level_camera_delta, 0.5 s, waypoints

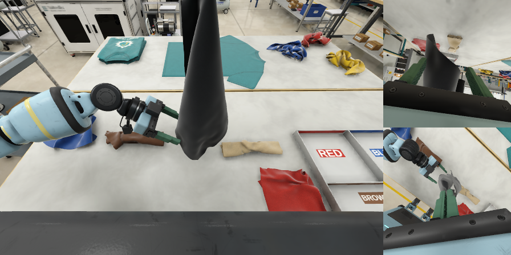R 15 28 299, -17 97 17, 61 -3 79, 2. L -44 375 288, 83 55 -7, 8 0 100, 84. Base. Head 0 52. Camera 1359, 0 79 62, 100 0 0

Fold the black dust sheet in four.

R500500500500500500503 L499500500 B500500500 E500500
